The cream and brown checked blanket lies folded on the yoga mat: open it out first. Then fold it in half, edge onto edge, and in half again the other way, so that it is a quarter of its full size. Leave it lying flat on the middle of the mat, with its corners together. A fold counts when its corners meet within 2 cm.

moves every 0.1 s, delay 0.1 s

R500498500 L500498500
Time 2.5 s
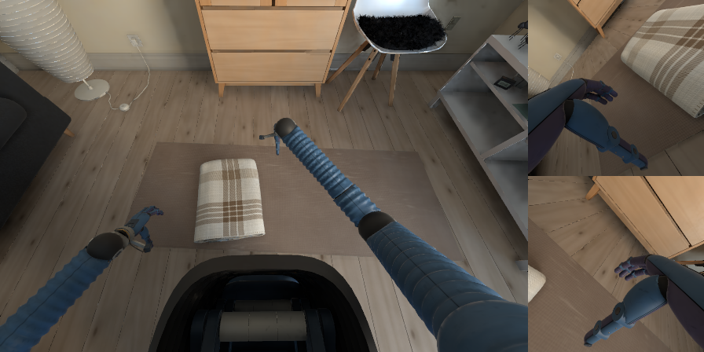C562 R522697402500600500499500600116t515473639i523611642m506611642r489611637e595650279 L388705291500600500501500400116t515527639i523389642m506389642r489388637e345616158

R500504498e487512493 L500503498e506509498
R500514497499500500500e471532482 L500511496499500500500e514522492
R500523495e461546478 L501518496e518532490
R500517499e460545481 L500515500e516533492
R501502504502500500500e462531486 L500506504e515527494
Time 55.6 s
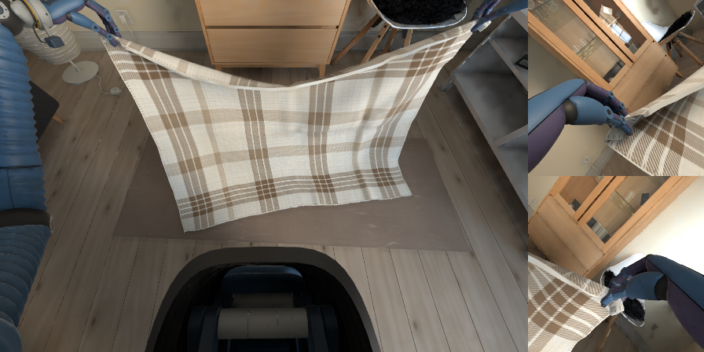C566 R665579415483585549471448580007t516529645i520551643m506552641r489546637e681577253 L386585409525585546457552426008t514478645i524455642m507455642r489454639e353617266

R484452533507501502500i498478489e479500542 L481450536507496498500i494519490
R484452533507500502500e477497542 L481450535507496498500t503461495
R484451533507500502500 L480449535508496497500m498510494r501508496
R484450532507501502500 L480449535508496497500i495520489
R484451532507501502500 L481450535507496497500i495521489
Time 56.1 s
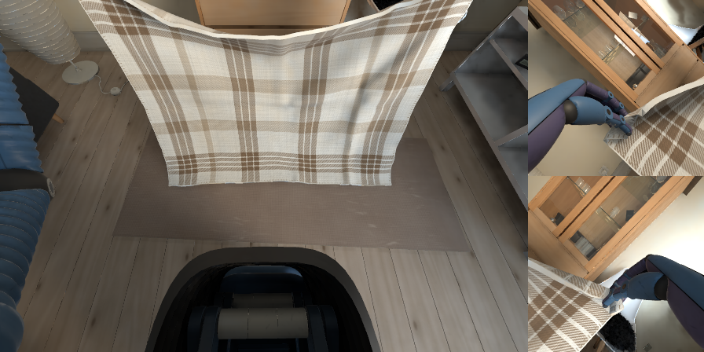C566 R657554434479578559474438574007t512530644i515551643m505552642r489546637e671574274 L376559430527577557465563431008t513477644i522454643m507454642r489453639e359603286

R484452533507501502500 L480450534507496498500
R484451533508501502500 L480449534508496498500
R484451532508501502500e470479538 L480449534508496497500
R484451532507501502500 L481450535507496497500
R485451532507501502500 L481449535507495498500
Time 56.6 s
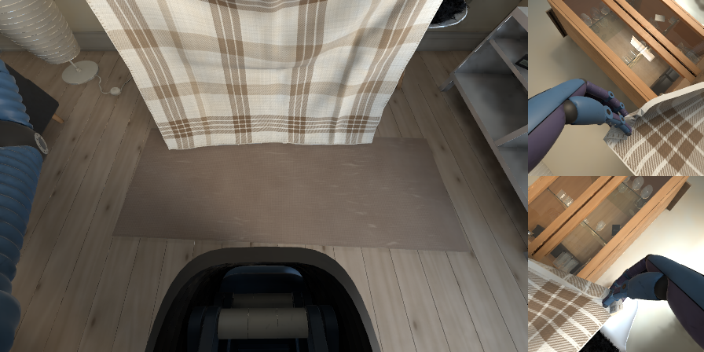C566 R648529453476570568477428566007t512530644i515552643m505553642r489547638e657564295 L366532450528568568473573438008t513477644i523454643m506454643r489453639e366582303

R484452532507501502500 L482450534508495498500
R485454531507501502500 L482451533508495498500
R486459526506501502500 L483457530506496498500m500511493
R489466520505501501500 L486463524505496499500
R493476513504501501500 L491473515504497499500m499512493
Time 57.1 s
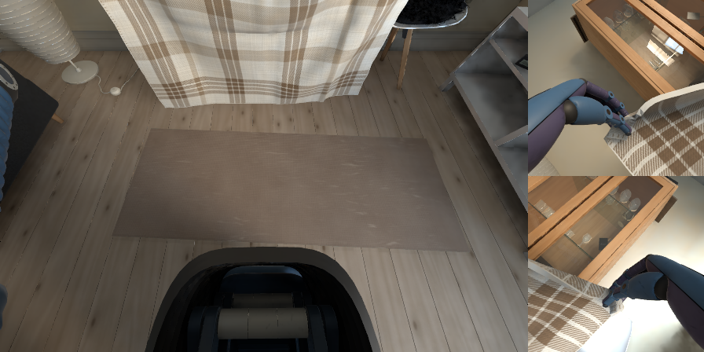C566 R640505471474561575480421558007t512531644i515552644m505553642r489547638e638547312 L356507469527558577481581445008t512477644i524454643m506454643r489453639e376551317

R495484508503501501500 L495483508503498500500t505461496
R498492503502501500500 L498492503
L500495500
Lt505461495
hold
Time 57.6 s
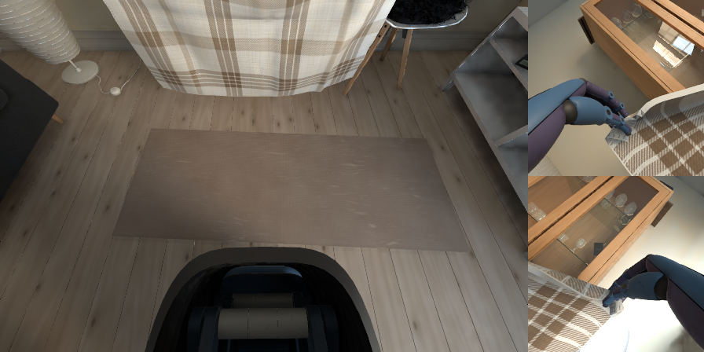C566 R638499476474558577481418555007t512531644i515552644m505553643r489547638e632540317 L354500475526555579483584448008t512477645i524454643m506454643r489454639e380537319

hold
Li494521489
hold
L500497497
hold
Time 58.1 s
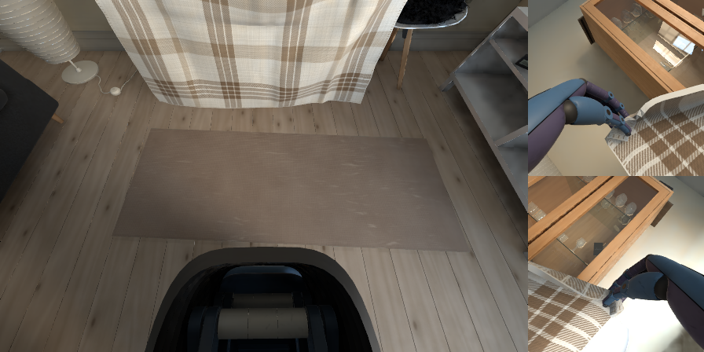C566 R638499476474558577481418555007t512531644i515552644m505553643r489547638e632540316 L354500475526555580483584448008t512477644i523455643m506454643r489454639e380537319

hold
hold
hold
hold
hold
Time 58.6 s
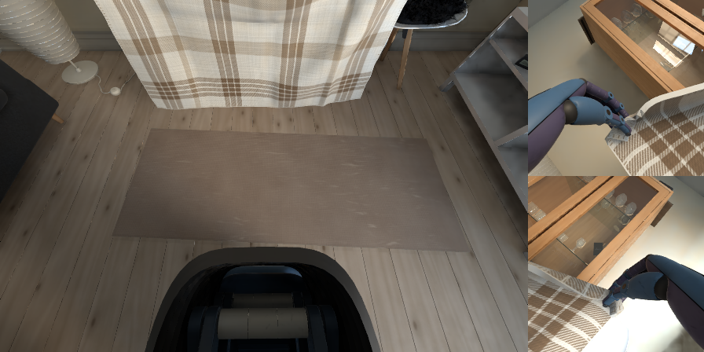C566 R638499476474558577481418555007t512531644i515552644m505553643r489547638e632540316 L354500475526555580483584448008t512477644i523455643m506454643r489454639e380537319

hold
hold
hold
hold
hold
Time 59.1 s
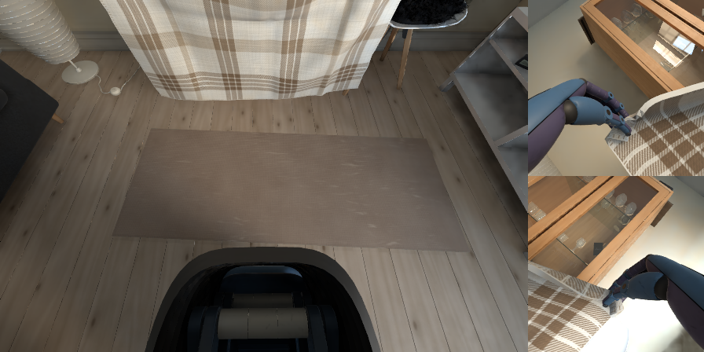C566 R638499476474558577481418555007t512531644i515552644m505553643r489547638e632540316 L354500475526555580483584448008t512477644i523455643m506454643r489454639e380537319

hold
hold
hold
hold
hold
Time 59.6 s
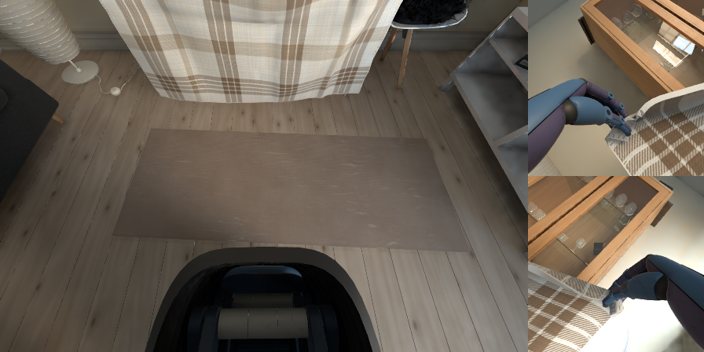C566 R638499476474558577481418555007t512531644i515552644m505553643r489547638e632540316 L354500475526555580483584448008t512477644i523455643m506454643r489454639e380537319

hold
hold
R500498497 L499499496
R501508494499500500500 L499509493499500500500
R501521490498499499500 L500521489498500501500
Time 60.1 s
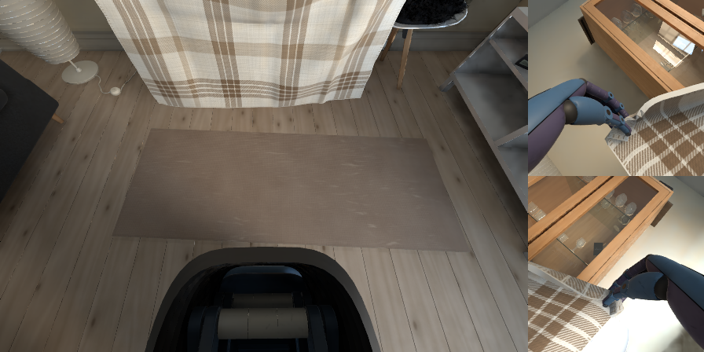C566 R638499476474558577481418555007t512531644i515552644m505553643r489547638e632541316 L353500475526555580483584448008t512477644i523455643m506454643r489454639e380537319

R501535485497498499500e516531489 L500536485496501502500
R500545480495498499500 L500545480495502502500
R501548473495498498500 L500549473495503502500
R500547467495497498500 L499548467495503502500
R501546462495497498500 L499547462495503502500
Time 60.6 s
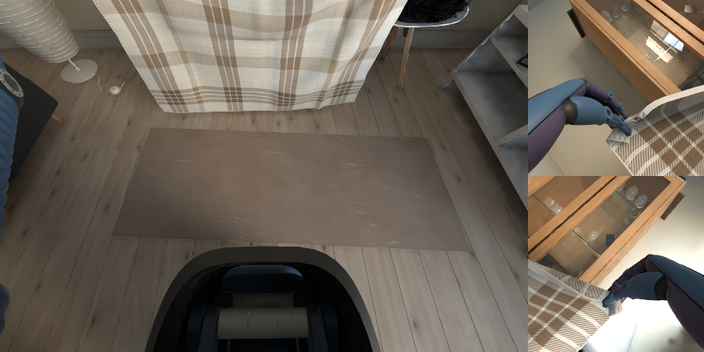C566 R638519467474564572478423560007t513531644i515552644m505553642r489547638e644557307 L354520466526561575479579442008t512478644i523455643m505454643r489455639e373562313

R501546459494497498500e528534465 L499547459495503502500
R501546458494497498500e529529462 L500547458495503502500
R501544458495498498500 L500545458495503502500
R501546458495498498500 L499546458494504502500e482540463
R501546458494497498500 L499546458494504502500e483536462
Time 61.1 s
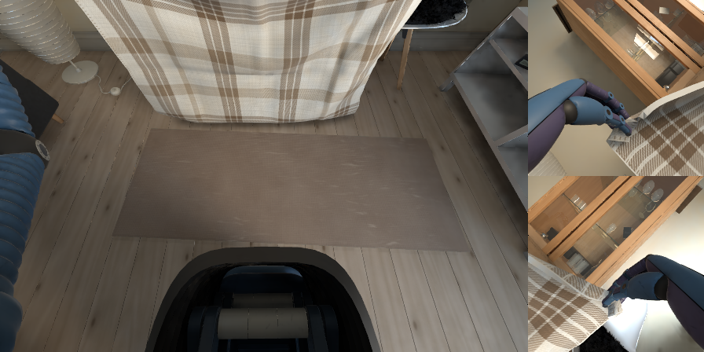C566 R638546446475572565472430566007t513530644i515552643m505553642r489547637e661575287 L354547445526568568474573437008t512478644i522455643m505454643r489455638e363591297

R501545458494497498500 L499545458495503502500
R501544458494497498500 L500546458495503502500
R501545458494497498500 L500547458495503503500
R500545458494498498500e519506460 L499547458495503503500
R500545458494498498500e518502460 L499545458494503502500
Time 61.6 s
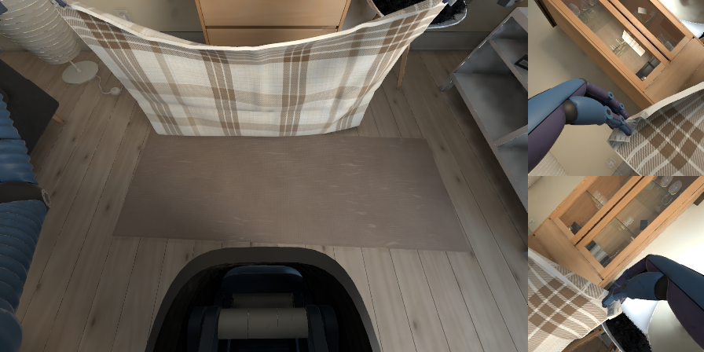C566 R638572424476579557466438571007t513530644i515552643m505553642r489546637e674583264 L354573423527575561468566433008t512478644i522455643m505454643r489455638e354610275

R501545458494497498500e516501462 L500545458494503502500
R501546459494497498500e515499463 L500546458495503502500
R501546459494498498500e514496464 L499548458495504502500
R500545458494498498500e513492466 L499546458494504502500
R500544458494498498500 L500545458494503503500
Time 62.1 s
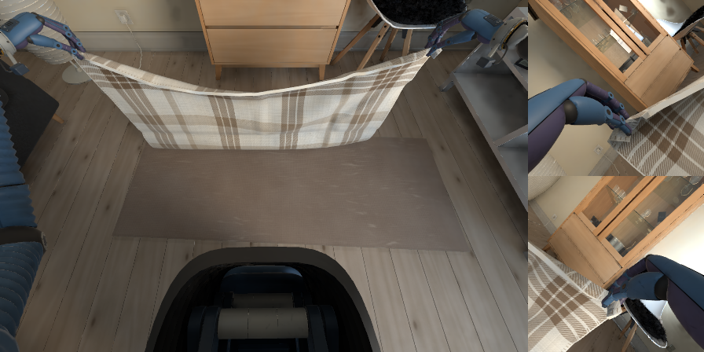C566 R639598402478585548461447575007t514530644i515551643m505552642r489546637e684581241 L354599401527581553462559429008t513478644i522455643m505455643r489456638e350623251

R501546458494498498500 L500547458495503503500
R501543461494498498500 L499544461495502502500
R501526475 L499527475
R500508490498499499500 L499508491498501501500
hold
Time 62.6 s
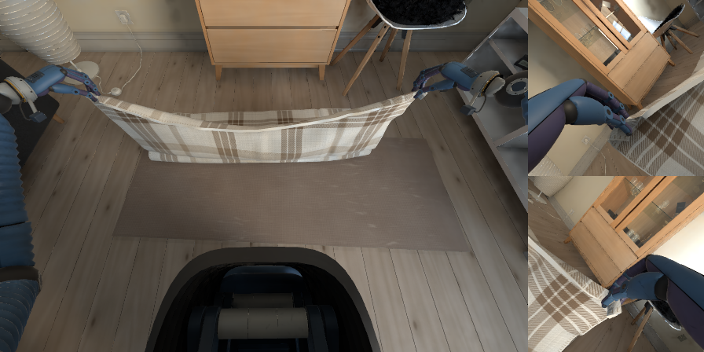C566 R639620383479589540457455578007t514529645i515551643m505552641r489545637e690574226 L354621382526585546457552426008t513478645i522455643m505455643r489456638e349631231

hold
hold
hold
L500498499
hold
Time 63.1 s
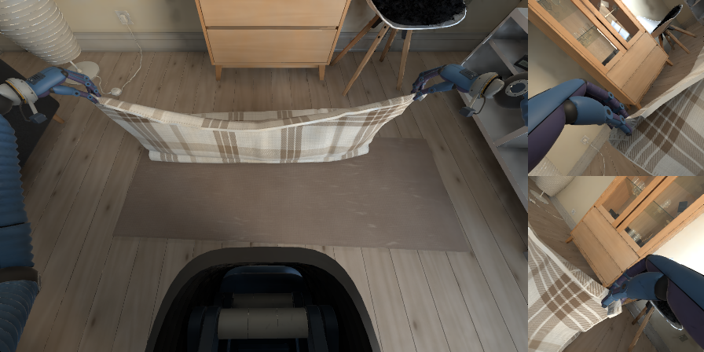C566 R639620383479590539457456578007t514529645i515551643m505552641r489545637e689575226 L354621382526586545456551426008t513478645i522455643m505455643r489456638e349631231

R500506491 L500507491
R501524475498499499500 L499525475498501501500
R501538462496498498500e507482480 L499539462497502502500
R500543457496499498500 L500543457496502502500
R500541458496499498500 L500542458496502502500
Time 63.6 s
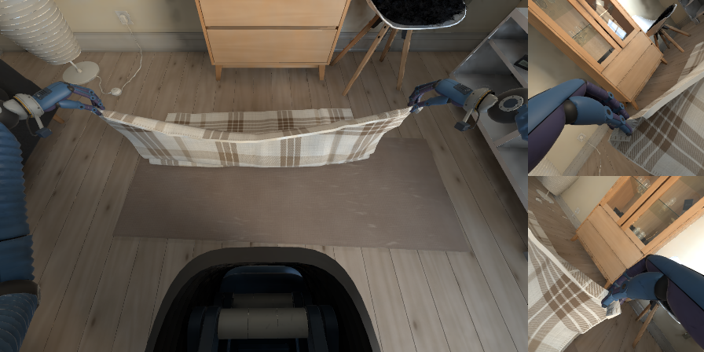C565 R639630374480591537455458579007t514529645i515551643m505552641r489545637e691569221 L354631372525587542454549426008t513478645i522455643m505455643r490456638e350634221

R501540460496499499500 L500541460
R501536463497499499500e503486490 L500537463498501501500
R501531467 L500531468497501501500
R501524472498500499500 L500525473
R502523473 L500523475498501501500
